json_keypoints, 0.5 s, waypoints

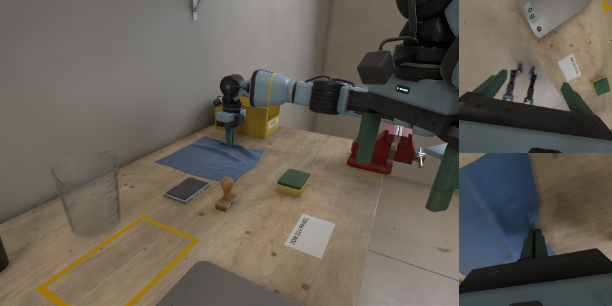R 453 -749 14, 2 1 -100, -79 -61 -2, 3. L 428 -59 238, 0 0 -100, 0 -100 0, 110. Camera 718 202 403, -24 -88 -40, -97 26 2
{"right": {"points": [450.5, -750.6, 134.5, 461.9, -742.3, 14.8, 443.9, -756.0, 14.2]}, "left": {"points": [427.9, -58.7, 357.9, 428.0, -124.2, 238.2, 428.0, 5.8, 237.7]}}

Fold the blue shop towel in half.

{"right": {"points": [474.4, -725.9, 210.6, 485.6, -717.0, 90.9, 467.6, -730.7, 90.3]}, "left": {"points": [428.6, -59.5, 357.9, 428.5, -124.6, 237.9, 428.4, 5.4, 237.9]}}
